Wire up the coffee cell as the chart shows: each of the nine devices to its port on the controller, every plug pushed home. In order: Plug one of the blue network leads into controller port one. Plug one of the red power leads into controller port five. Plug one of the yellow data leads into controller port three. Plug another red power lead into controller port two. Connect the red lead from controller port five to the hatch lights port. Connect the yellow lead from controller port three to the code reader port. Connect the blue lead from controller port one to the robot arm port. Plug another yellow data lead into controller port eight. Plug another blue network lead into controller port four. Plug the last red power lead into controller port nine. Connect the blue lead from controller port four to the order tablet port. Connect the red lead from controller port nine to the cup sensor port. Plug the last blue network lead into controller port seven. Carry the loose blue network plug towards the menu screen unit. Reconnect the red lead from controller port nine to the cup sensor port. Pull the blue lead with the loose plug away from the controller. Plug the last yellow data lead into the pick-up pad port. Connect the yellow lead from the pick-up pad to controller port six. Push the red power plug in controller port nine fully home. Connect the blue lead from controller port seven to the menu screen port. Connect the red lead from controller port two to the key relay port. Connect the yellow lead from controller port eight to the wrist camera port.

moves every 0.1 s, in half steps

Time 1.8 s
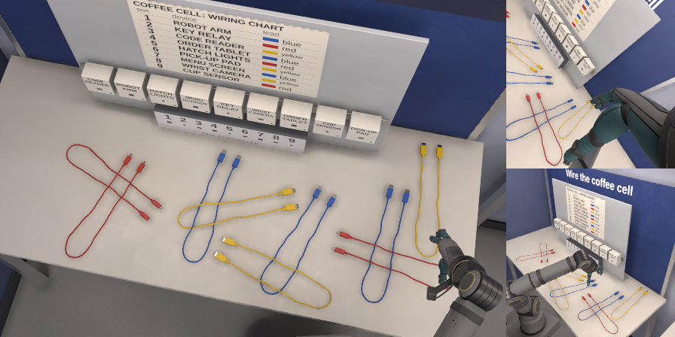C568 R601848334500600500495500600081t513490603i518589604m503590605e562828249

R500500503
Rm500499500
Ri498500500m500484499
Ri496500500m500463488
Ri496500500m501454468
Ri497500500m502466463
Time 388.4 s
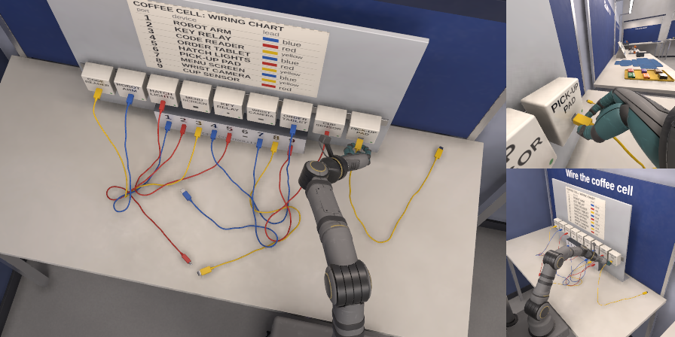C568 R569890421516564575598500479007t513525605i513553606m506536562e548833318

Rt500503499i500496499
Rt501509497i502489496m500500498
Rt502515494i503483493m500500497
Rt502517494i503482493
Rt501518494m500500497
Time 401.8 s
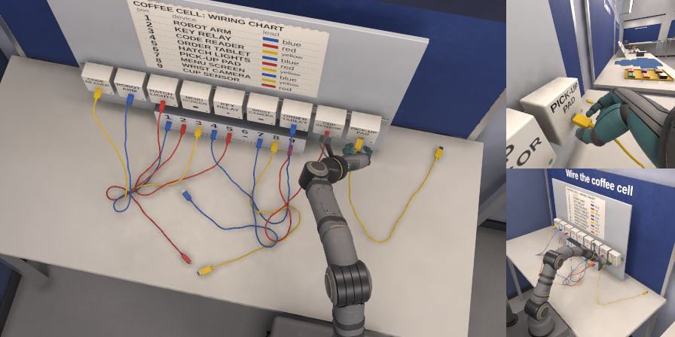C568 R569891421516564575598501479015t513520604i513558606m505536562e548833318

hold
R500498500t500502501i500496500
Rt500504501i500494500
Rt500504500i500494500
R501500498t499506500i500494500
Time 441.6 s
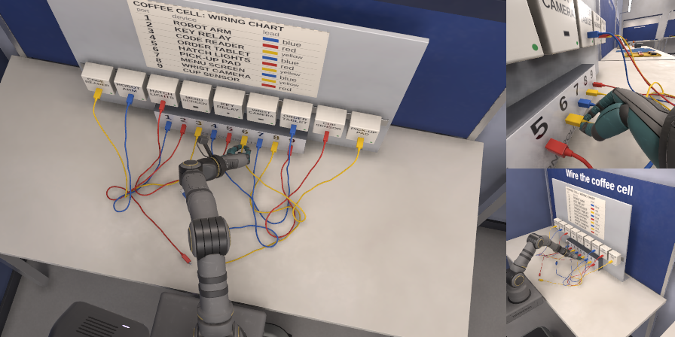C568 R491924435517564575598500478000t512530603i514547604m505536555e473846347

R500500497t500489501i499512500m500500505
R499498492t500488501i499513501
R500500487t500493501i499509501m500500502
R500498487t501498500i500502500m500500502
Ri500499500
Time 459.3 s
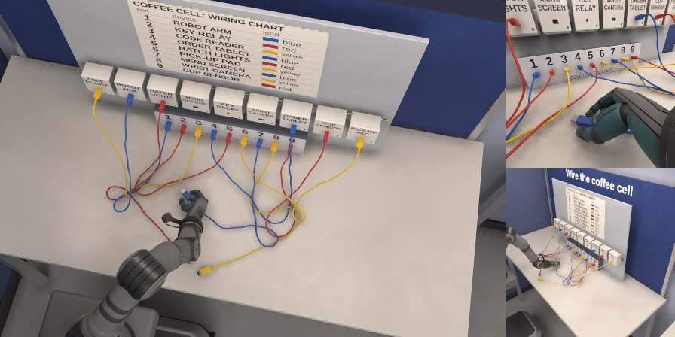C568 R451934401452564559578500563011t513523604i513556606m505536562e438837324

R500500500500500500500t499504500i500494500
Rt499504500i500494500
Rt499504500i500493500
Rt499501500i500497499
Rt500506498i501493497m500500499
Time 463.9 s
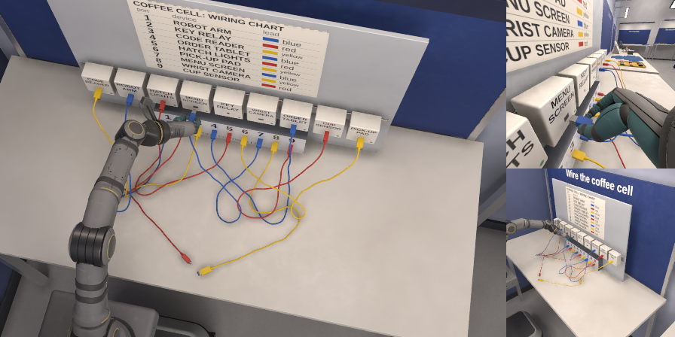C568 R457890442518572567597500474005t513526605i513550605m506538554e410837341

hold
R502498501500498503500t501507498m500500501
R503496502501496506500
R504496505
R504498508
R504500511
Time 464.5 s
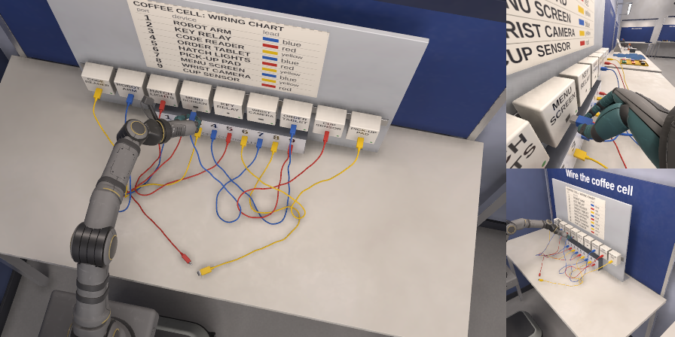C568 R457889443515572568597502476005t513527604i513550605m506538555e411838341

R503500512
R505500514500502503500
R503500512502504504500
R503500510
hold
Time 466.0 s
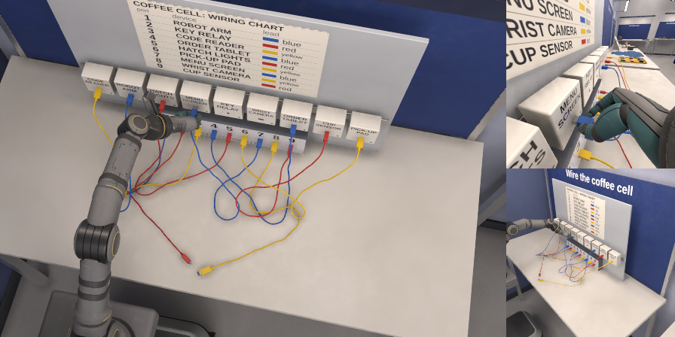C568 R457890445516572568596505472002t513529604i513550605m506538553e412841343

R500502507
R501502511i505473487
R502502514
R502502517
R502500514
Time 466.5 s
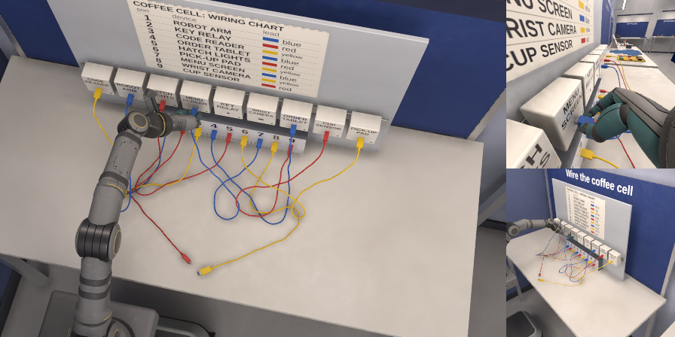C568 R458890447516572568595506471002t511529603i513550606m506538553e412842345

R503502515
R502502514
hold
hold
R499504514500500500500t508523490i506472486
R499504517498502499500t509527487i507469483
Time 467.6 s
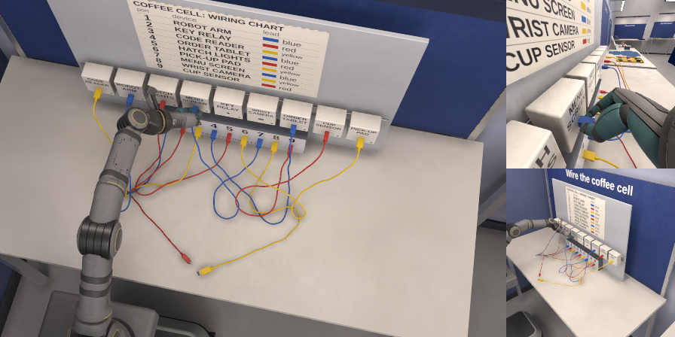C568 R458890448518572567595505469002t511530603i513551606m506538553e412845347

hold
R500502507t507522491i505475488
R499502504t502508498i501491497
R499502502t500499500i500501500
R498502499t500499500i500501500
R499502492t500498500i500501500
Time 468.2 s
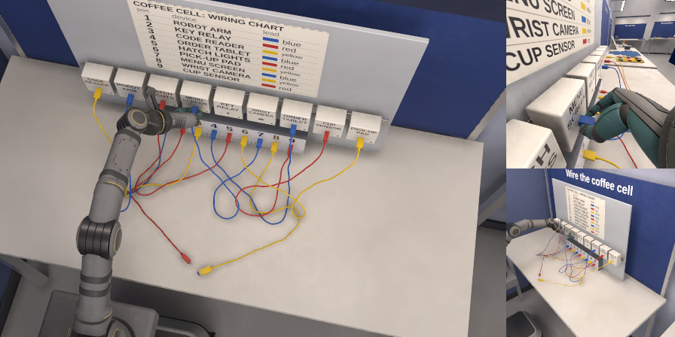C568 R458890448518572567595505469005t511528603i513554606m506538553e412844346

R499500482t500498500i500501500
R498498476t501494500i500505499m500500501
R498496473t501493500i500506499m500499504e489476481
R497498478t501494501
R499498484t501497501i500502500m500500505
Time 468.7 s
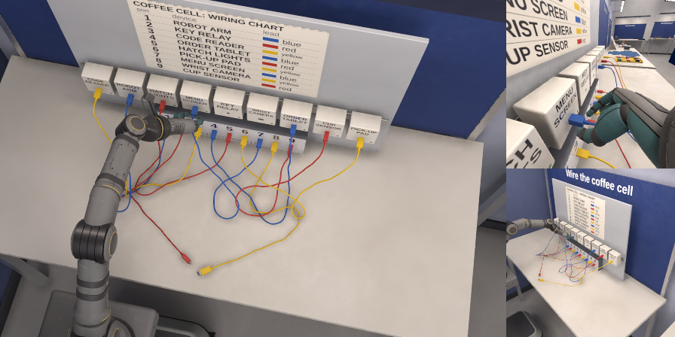C568 R457890444518572567595505470015t512521604i513559605m506537557e410840343

Rm499500505
Ri500499500m499500505
hold
R501498498
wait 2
R495480481500502500500
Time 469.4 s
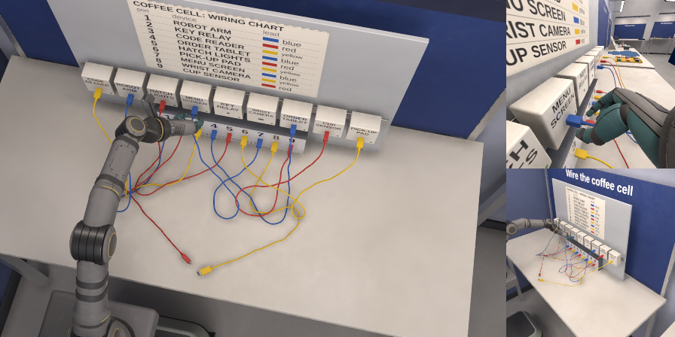C568 R457889443518572567595505469015t512520605i513559605m505536562e410839342

R488464460500508500500
R480452437500524500500
R479458426499542502500
R479472429499556502500
R479486436499564502500
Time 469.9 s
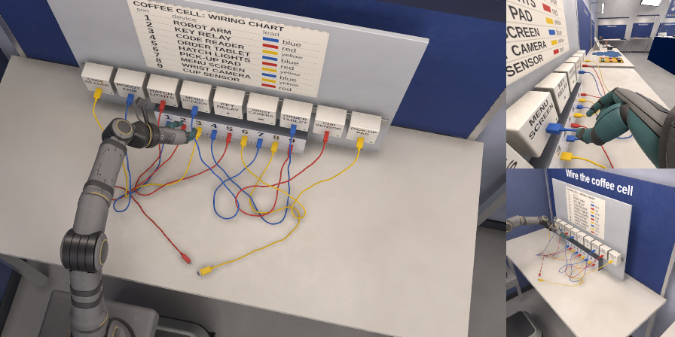C568 R454882432528572564589505455015t512520605i513559605m505536562e407833336

R481496443500566500500
R481500445498566499500
R482500448498566499500
R483502449497568500500
R485502451500568500500
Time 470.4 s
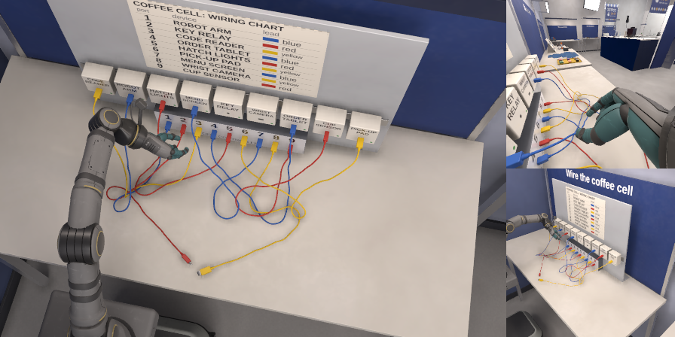C568 R451881418556572541555505417015t512520605i513559605m505536562e404839342

R487502452500564500500
R489500459500552500500
R493500470499540502500
R496500482499524502500
hold
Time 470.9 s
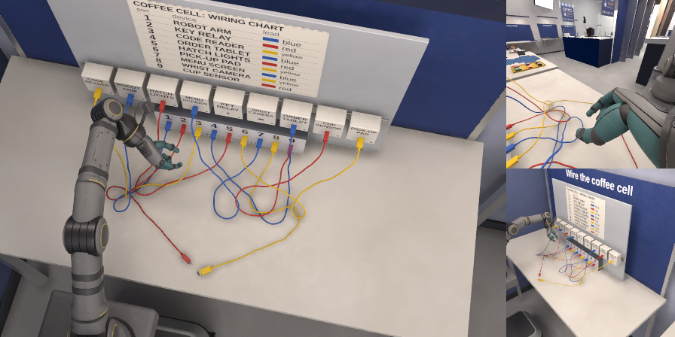C568 R449881410567572519522505403015t512520605i513559605m505536562e404845348

hold
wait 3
R503500500
R504500498
hold
hold
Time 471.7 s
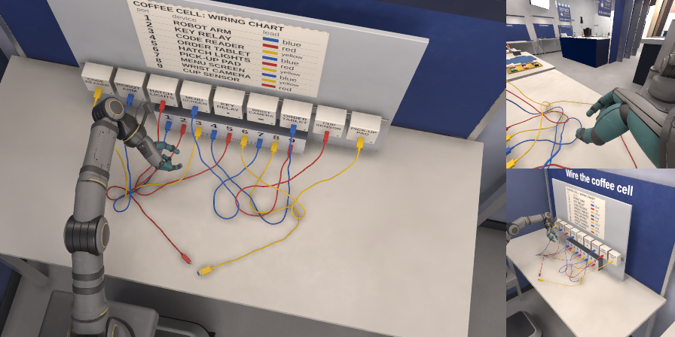C568 R449881409567572518521505402015t512520605i513559605m505536562e404846348

hold
B500501500
B502507500
B505519500
B509533500
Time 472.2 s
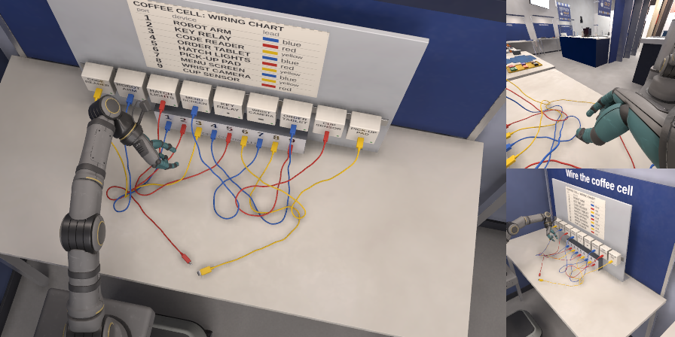C568 R445881411567572518521505402015t512520605i513559605m505536562e401846350

B512545500
B514554500
B515559500
B516559500
B515557500
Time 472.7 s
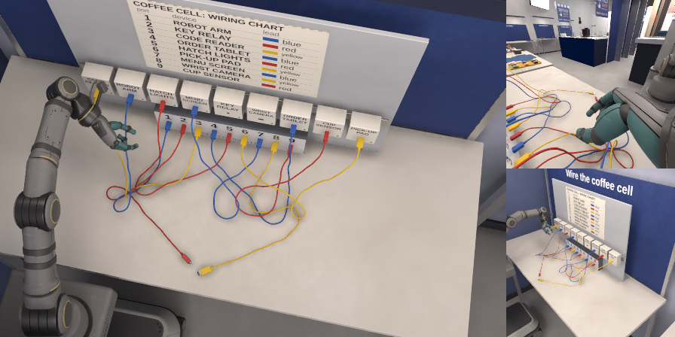C568 R416881425567572518521505402015t512520605i513559605m505536562e375846363

B513551499
B511542499
B508529500
B504515500
R505498496500500500500
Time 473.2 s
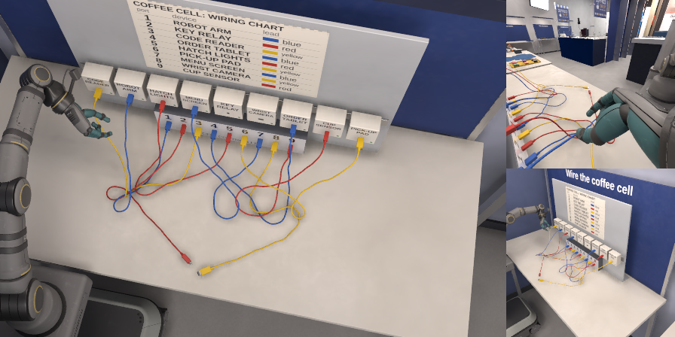C568 R402881433567572518521505402015t512520605i513559605m505536562e357846371

hold
hold
hold
hold
hold
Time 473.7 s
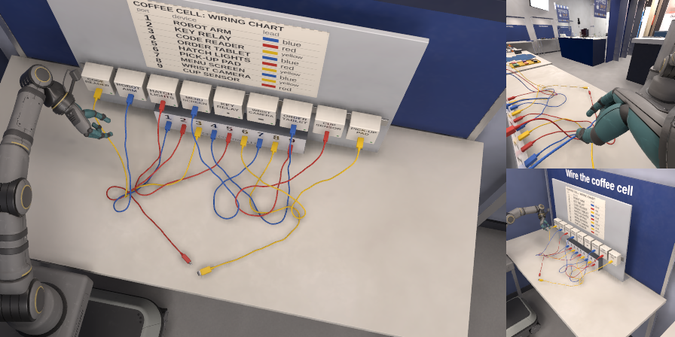C568 R402881432567572518521505402015t512520605i513559605m505536562e357846371

R515512477500510500500
R528526454500522500500
R544542426497534500500
R552550409497542500500
R558556401497546500500
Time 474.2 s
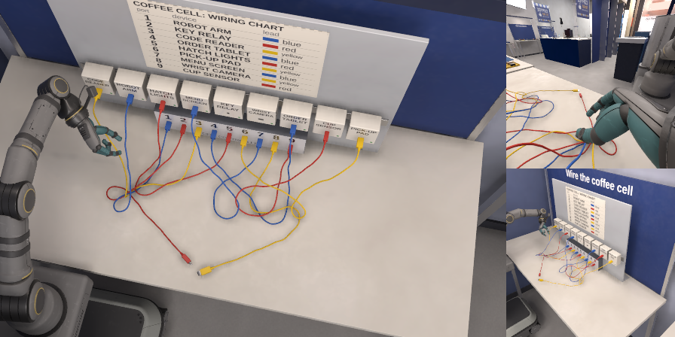C568 R409889419569572503501504400015t512520605i513559605m505536562e360843369

R561558398499548502500
R561558398498548503500
R562558396498548503500
R561558398498548503500
R561558398499546502500
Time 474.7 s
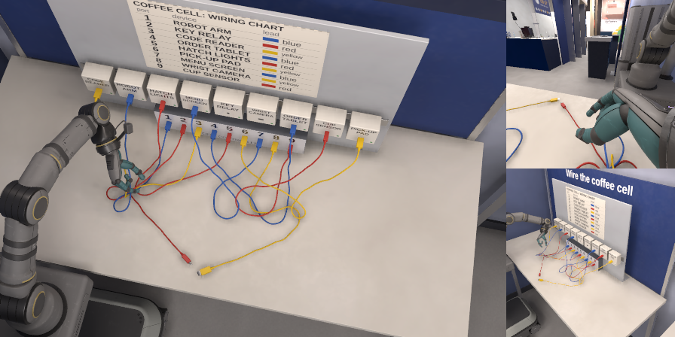C568 R422901397565573478466502406015t512520605i513559605m505536562e368841366

R562558396499546502500
R562558396499546502500
R562560396498548503500
R561562401499546502500
R555566411499538502500e566530490
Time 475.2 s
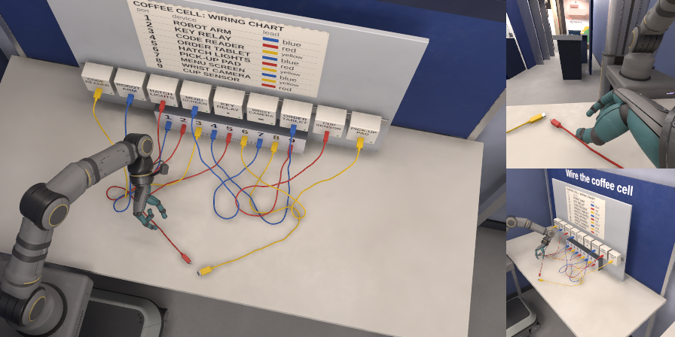C568 R435914374553573457437501423015t512520605i513559605m505536562e379844365

R546566427499530502500e567530486
R533560450500518503500e555528487
R522546471e540522490
R511528489e523512493
Re513504493
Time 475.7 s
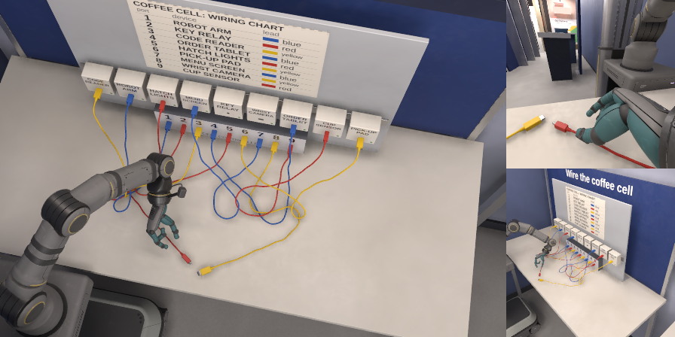C568 R441925366547573451429500430015t512520605i513559605m505536562e390849363

hold
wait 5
R499500502
hold
hold
R513504487500502500500
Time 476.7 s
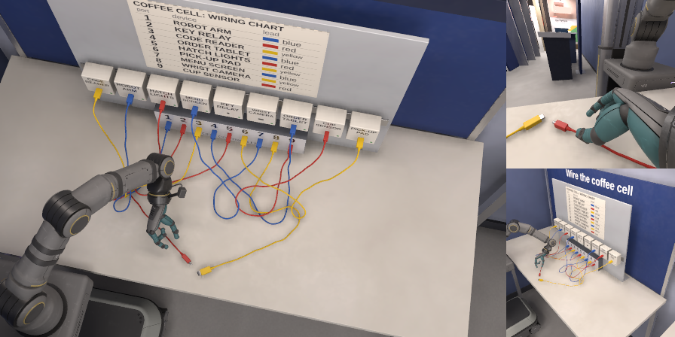C568 R441925366548573452429500430015t512520605i513559605m505536562e390850362

R526510472498506499500
R539520459
R543528457500506500500
R535534464500504500500e533522487
R524536475501504498500e531522486
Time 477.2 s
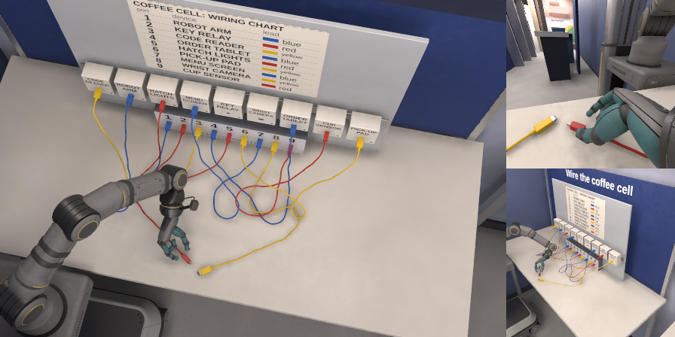C568 R448930358546573449426500433015t512520605i513559605m505536562e395853361

R513532487e523518490
R506524495
R501514498
R500506500
hold
hold
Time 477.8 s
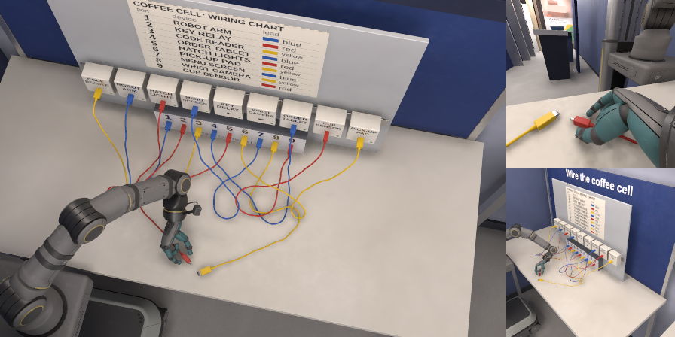C568 R449934357546573449425501433015t513520605i513559605m505536562e398856359

Rt500503500i500498500
Rt500505500i500495500
hold
Rt499505500i500495500
Rt499505500i500495500
Ri500495500
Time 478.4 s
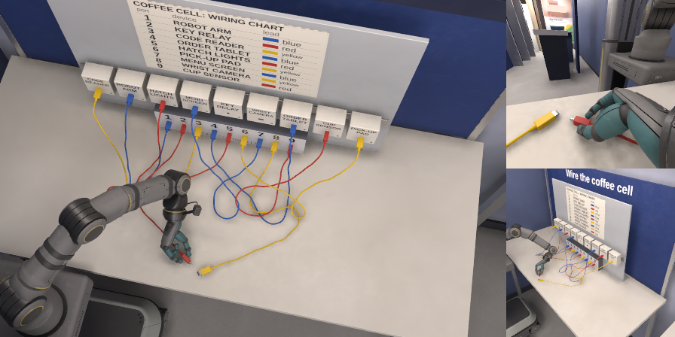C568 R449934357546573449425500433006t514526605i513553606m505537562e398856359

Rt499505500i500494500
Rt499505500i500494500
Rt499502499i500497499
Rt500506498i501494498m500500499
Rt500510496i502490496m500500497
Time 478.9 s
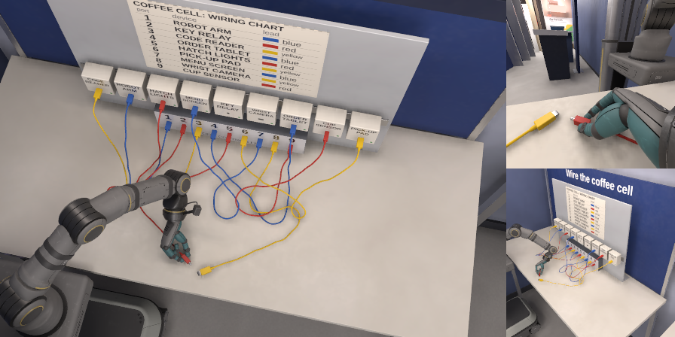C568 R449934357546573449425500433002t513528605i513550606m505537562e398855359

Rt500513496i502488496
Rt500510496i501491496m500500497
Rt500506498i501494498m500500497
Rt500507498i501493498
Rt500505499i501496499m500500497
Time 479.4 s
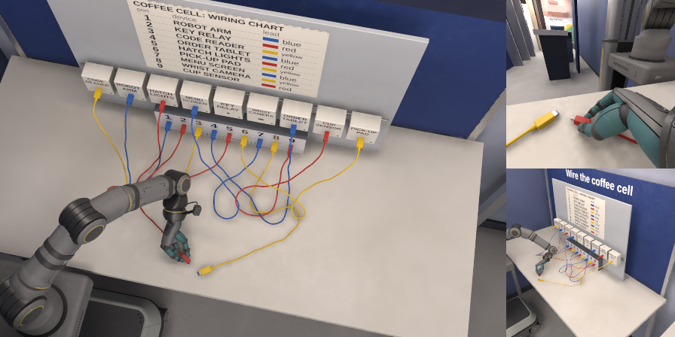C568 R449934357546573449425500433002t514529605i513549606m505537557e398856359

hold
hold
R494476508500498500500i501495498
R487450517499494502500
R476428535499484502500
R466426547499472502500
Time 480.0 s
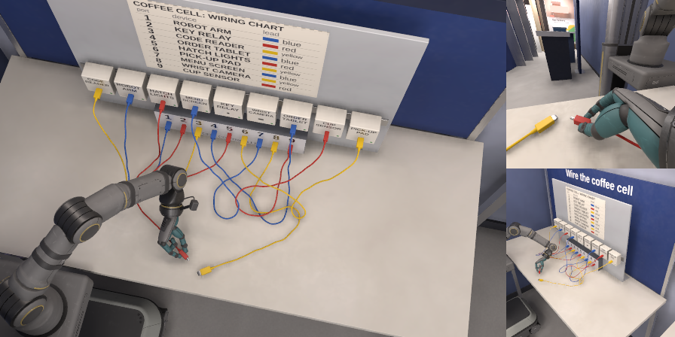C568 R448929359547573450427500432002t513529605i514550605m505537555e396851359

R463440555500464500500
R462456556500458500500
R465470556500456500500
R466474554500456500500
R466476554500458500500
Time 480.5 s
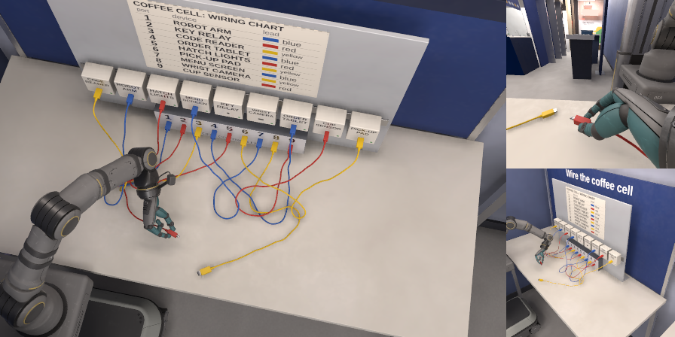C568 R440918372560573467452500413002t513529605i514550605m505537555e386842359

R464476553500456500500
R465478552497456500500
R467478553498456499500
R467478553500456500500
R467476553500456500500
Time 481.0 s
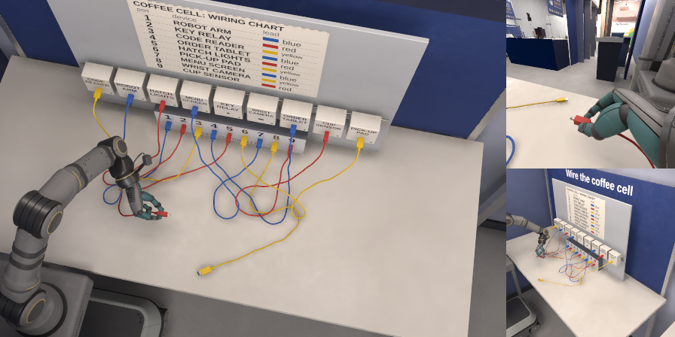C568 R433913384567573487482500402002t513529605i514550605m505537555e378837358

R467476553500456500500
R469476554500456500500
R469478554500456500500
R471478548500460500500t502506498i500495499
R476482542500466500500
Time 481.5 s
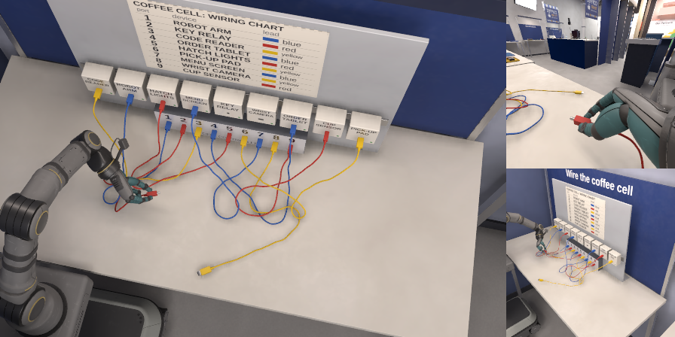C568 R426908396568573509514499401002t513529605i514550605m505537555e372832355

R482486529500474500500
R491492518
hold
hold
Rt500504499
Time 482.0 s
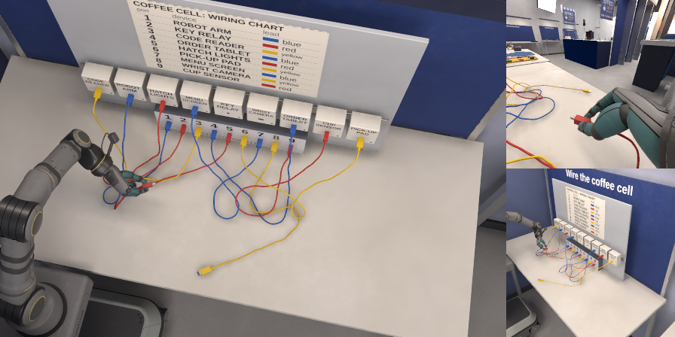C568 R424907400566573517526499403001t514530604i513550606m505537555e370831354

R500500500
hold
B500497500
B500490500
B500478500
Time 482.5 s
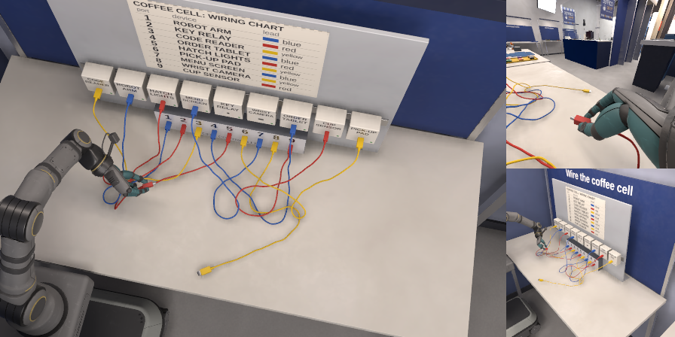C568 R425907400566573517526499403002t514529604i513550606m505537555e371831353

B500466500
B500456501
B499448501
B499441501
B500436501
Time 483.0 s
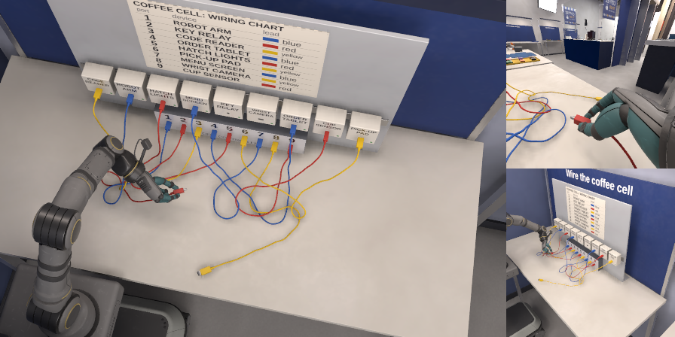C568 R448907395566573517526499403002t514529604i513550606m505537555e395831348

B500434501
B499434501
B499435501
B500440501
B500446500
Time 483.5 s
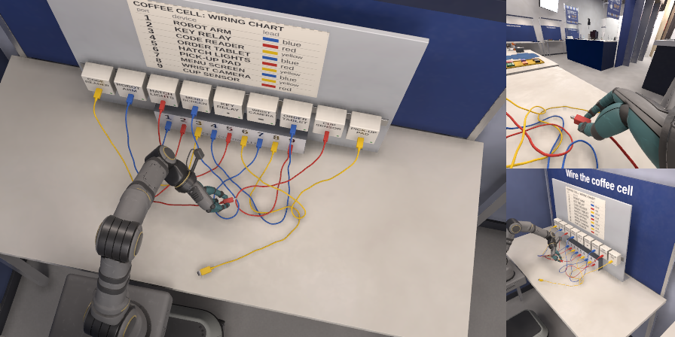C568 R482907388566573518526500403002t514529604i513550606m505537555e429831342

B500455500
B499464501
B499475501
B500487500
hold
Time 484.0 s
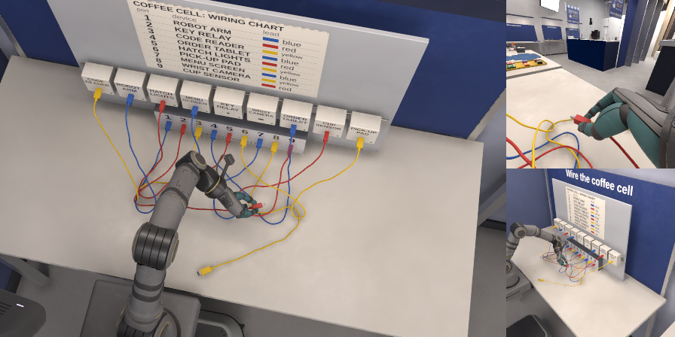C568 R499907384566573518526500403002t514529604i513550606m505537555e445831338

hold
hold
hold
hold
hold
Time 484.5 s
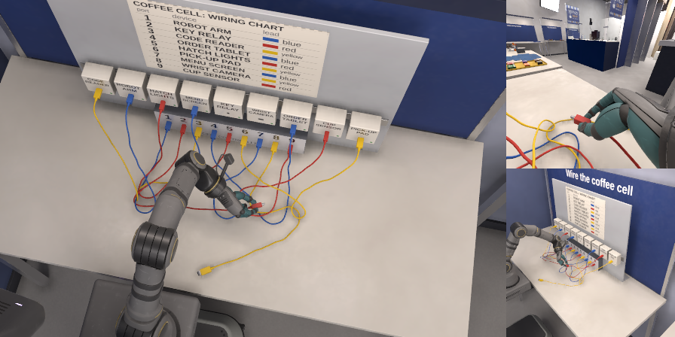C568 R498907385566573518526499403002t514529604i513550606m505537555e445831338

R493494512500490500500
R486488525500478500500t499505499i501494498
R477482540500466500500
R475478549500458500500
R471476554500454500500
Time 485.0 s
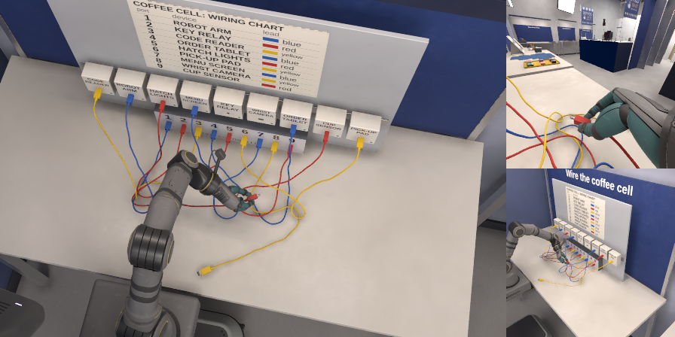C568 R495904391562573528542499409002t513528605i513549605m505537555e443829336

R470474555500452500500
R469474557500452500500
R470476555500454500500
R472476556502454501500
R472476556502452501500
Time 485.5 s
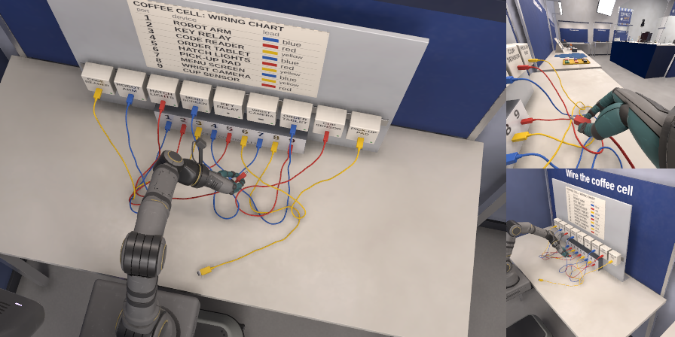C568 R488899403549573547570499429002t513528605i513549605m505537555e440826332

R472474556500452500500
R471474558500452500500t501507498
R472474559500452500500t501506498
R474476560502452501500t501507498
R476474570502454501500t500506498
